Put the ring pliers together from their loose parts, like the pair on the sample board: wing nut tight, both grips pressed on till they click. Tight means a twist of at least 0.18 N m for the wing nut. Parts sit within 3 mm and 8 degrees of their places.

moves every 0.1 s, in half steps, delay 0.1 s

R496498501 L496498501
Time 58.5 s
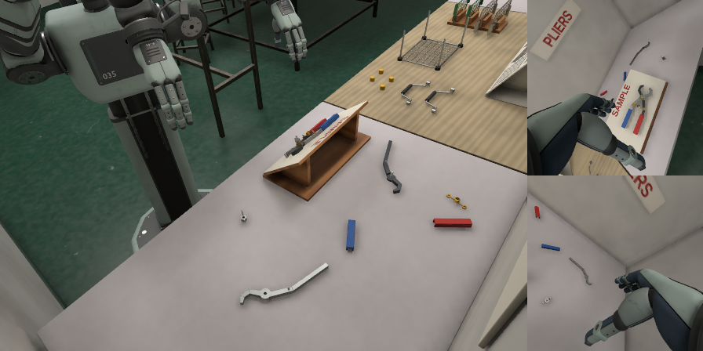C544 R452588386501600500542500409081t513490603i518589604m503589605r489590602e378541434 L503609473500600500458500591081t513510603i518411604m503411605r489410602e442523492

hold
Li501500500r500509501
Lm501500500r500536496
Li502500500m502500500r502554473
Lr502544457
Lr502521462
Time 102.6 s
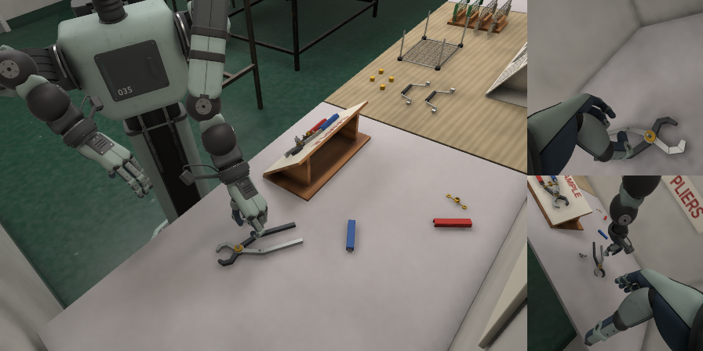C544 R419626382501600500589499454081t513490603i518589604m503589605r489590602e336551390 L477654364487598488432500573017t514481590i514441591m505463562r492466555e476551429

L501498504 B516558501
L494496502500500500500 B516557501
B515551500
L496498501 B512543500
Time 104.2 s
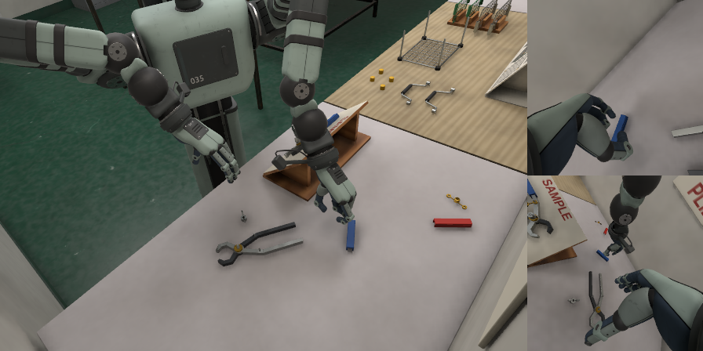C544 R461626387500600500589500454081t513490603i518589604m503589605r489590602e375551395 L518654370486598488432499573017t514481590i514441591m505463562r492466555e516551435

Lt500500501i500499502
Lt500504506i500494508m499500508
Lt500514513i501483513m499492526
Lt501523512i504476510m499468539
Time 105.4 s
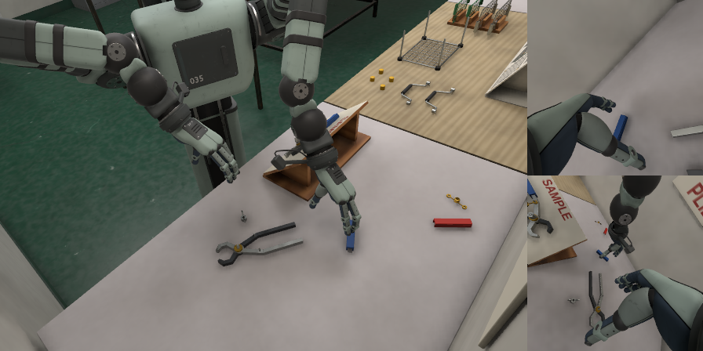C544 R461626387500600500589500454081t513490603i518589604m503589605r489590602e375551395 L518654370486598488432499573081t513510603i519411604m505410605r492466555e516551435

L562494518501468496500i500505501m500505500
L585492524502456493500t500495501i500505501m500505500
L597494528504450492500t500494500i500506500m500505500
L599494528505448494500t500494500i500505500m500506500
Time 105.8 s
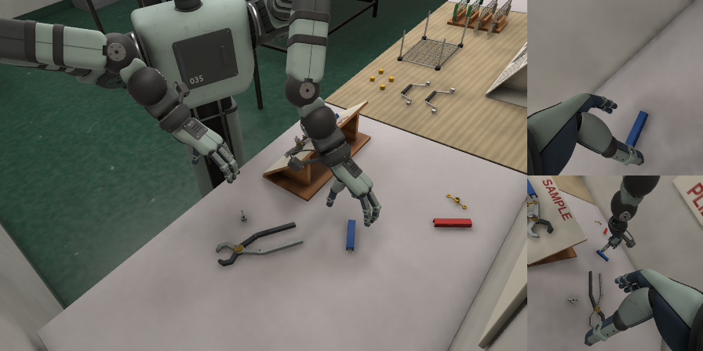C544 R461626387500600500589500454081t513490603i518589604m503589605r489590602e375551395 L531653373492599487417501556078t513506604i520416605m505415605r492466555e517551435

L599496528505448494500t500495500i500504500
L598498526506450494500t500494500i500505500m500506500
L598502526506450494500t500494500i500505500m500505500
L598506526506450494500t500493500i500506500m500506500
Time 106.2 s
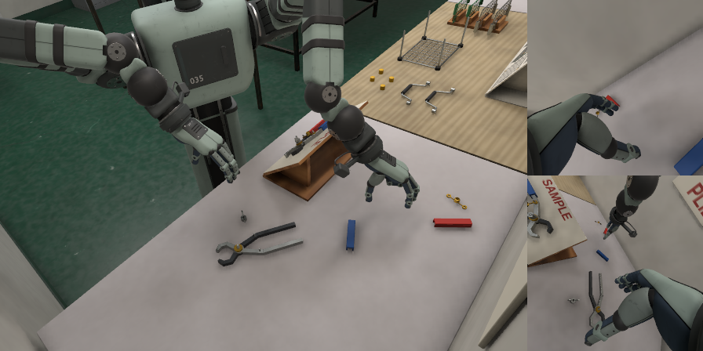C544 R461626387500600500589500454081t513490603i518589604m503589605r489590602e375551395 L553653378501599490402503521064t513499604i520423605m505421605r492466555e520554434

L598508526507450496500t500495500i500505500m500508500
L598510526508448498500t500494500i500506500m500510500
L600514525506448498500t500492500i500508500m500511500
L598516524506450498500t500495500i500506500m500505500
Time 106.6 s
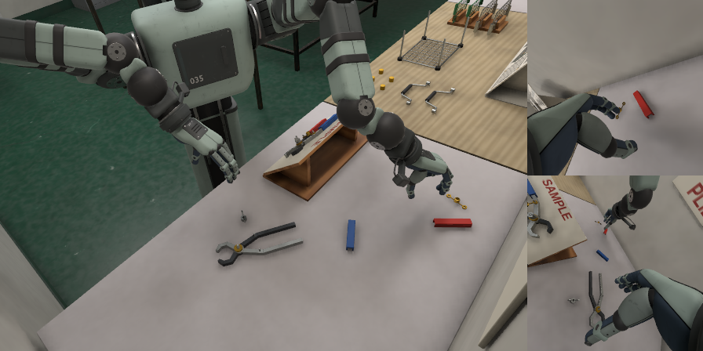C544 R461626387500600500589500454081t513490603i518589604m503589605r489590602e375551395 L575655384506600497402505483049t513491604i520430605m505430605r492466555e525565430

L589520523508456498500t500493500i500505500m500505500
L571524518506464498500t500497500i500505500m500505500
L537526510501480497500t500497500i500505500e498586488
L509524503499494498500t500496500i500504500
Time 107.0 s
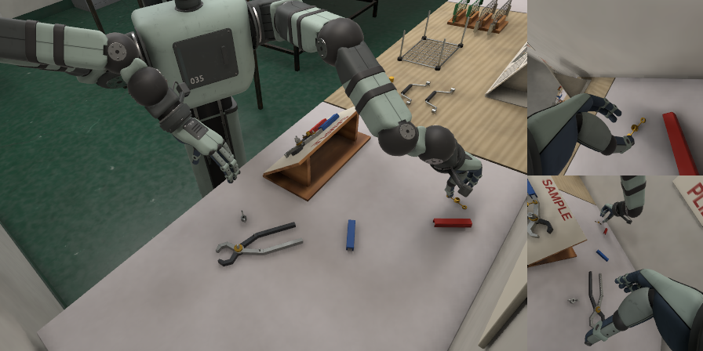C544 R461626387500600500589500454081t513490603i518589604m503589605r489590602e375551395 L594660389506600504412508452034t513484604i520437605m505438605r492466555e528588425

L499512504t500499500i500501500
Lt500494499i500503499m500503499r500500499
Lt500498500i500501500m501500500r500501500
Lt500498500i500502500m500501500
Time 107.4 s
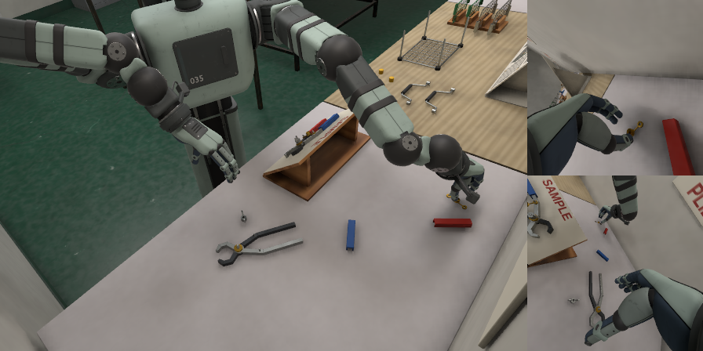C544 R461626387500600500589500454081t513490603i518589604m503589605r489590602e375551395 L595663389507600504414508450028t513481604i520441605m505441605r492466555e528592424

Lt500495499i500503500m500503500r500500498
Lt499501500i500499500m500499500r500500501
Li500499500m500499500r500500501
L497496505
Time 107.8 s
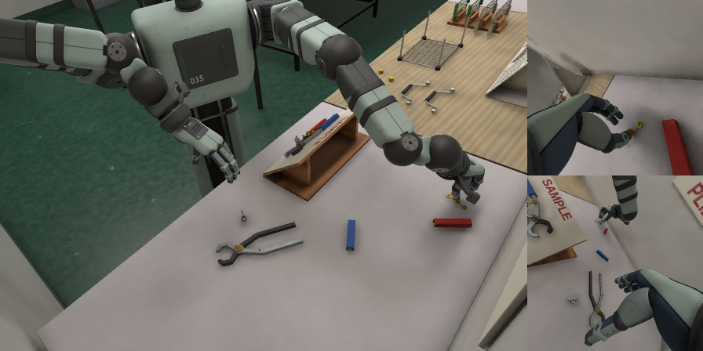C544 R461626387500600500589500454081t513490603i518589604m503589605r489590602e375551395 L595663389507600504414508450023t513478604i520442605m505443605r492467555e528592424

hold
hold
hold
L493512504
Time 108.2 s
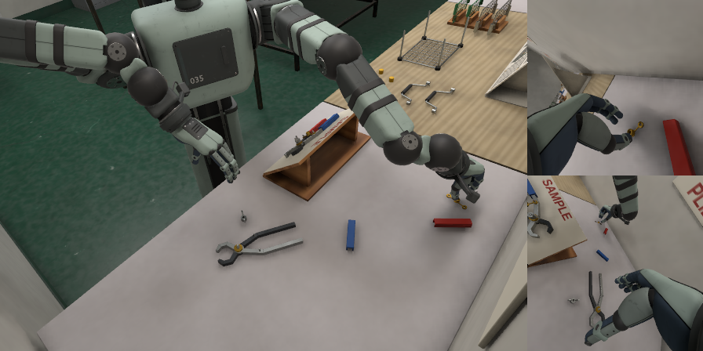C544 R461626387500600500589500454081t513490603i518589604m503589605r489590602e375551395 L595663389507600504414508450026t512480604i520442605m505442605r492467556e528592424

L489526505
L491526505
L497518503
L497510503
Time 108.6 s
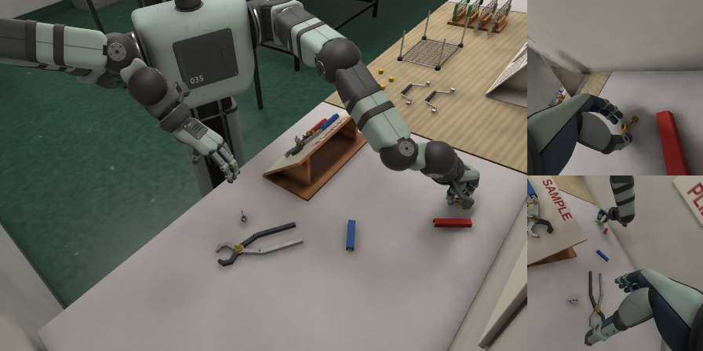C544 R461626387500600500589500454081t513490603i518589604m503589605r489590602e375551395 L594668389507600504414508450026t512480604i520442605m505442605r492467556e528594424

hold
hold
L499500504t500499500i500501500m500501500
Lt500496500i500504500m500504500
hold
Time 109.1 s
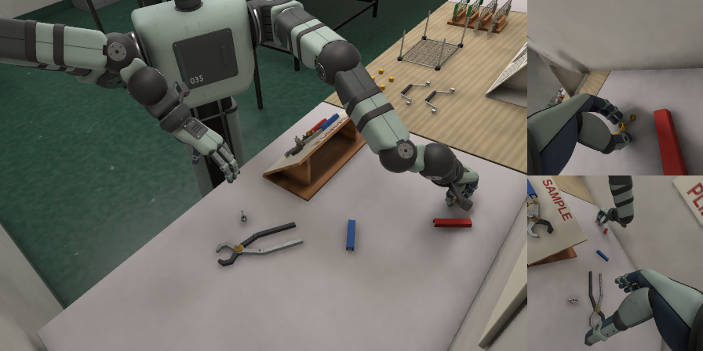C544 R461626387500600500589500454081t513490603i518589604m503589605r489590602e375551395 L594669389507600504414508450025t512480604i520442605m505442605r492467556e527595424

Lt500496500i500504500m500504500
Lt500496500i500504500m500505500
Li500504500
Lt500496500i500505500m500505500
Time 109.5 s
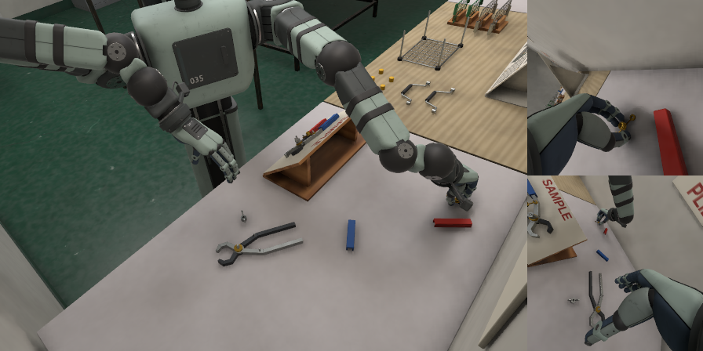C544 R461626387500600500589500454081t513490603i518589604m503589605r489590602e375551395 L594669389507600504414508450015t512475604i520447605m505448605r492467556e528595424

Lt500496500i500505500m500505500
Lt500496500
Lt500496500
Lt500498499
Lt501494498i499503499m500503499r500499498
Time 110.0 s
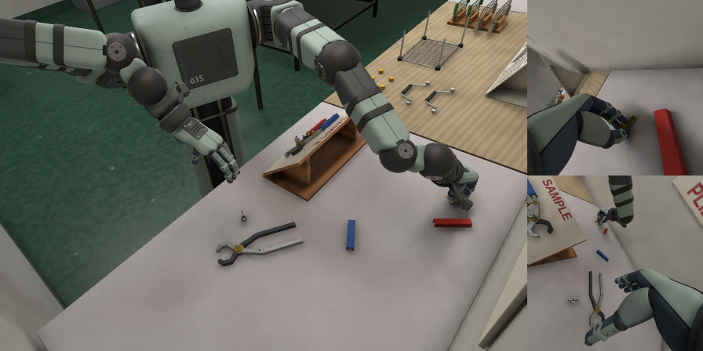C544 R461626387500600500589500454081t513490603i518589604m503589605r489590602e375551395 L594668389507600504414508450008t512472605i520452606m505453605r492467556e528595424

Lt501493498r500500497
L499498504t501493498i499504498m500503498
L499496504r500500498
L499494503r500500498
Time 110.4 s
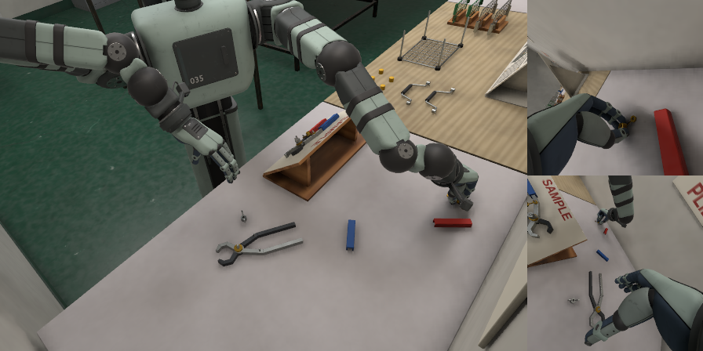C544 R461626387500600500589500454081t513490603i518589604m503589605r489590602e375551395 L594669389507600504414508450006t513471604i520452605m505454605r492466553e528595424

L499492503r500500498
L499486503r500500498
L497478505
L497464505
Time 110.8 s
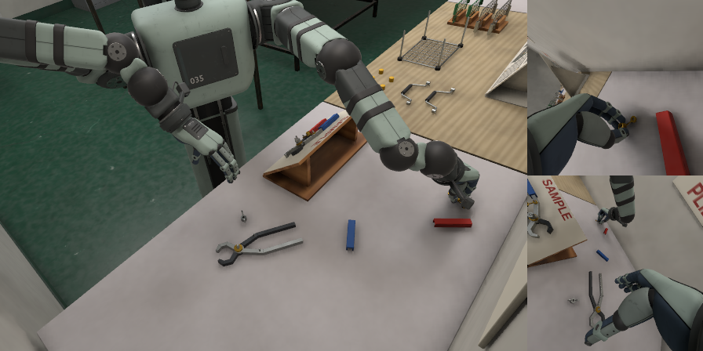C544 R461626387500600500589500454081t513490603i518589604m503589605r489590602e375551395 L594667389507600504414508450005t512471604i520452605m505454604r492466550e528594424

L499452504r500499498
L499456504
L499470504
L499484503
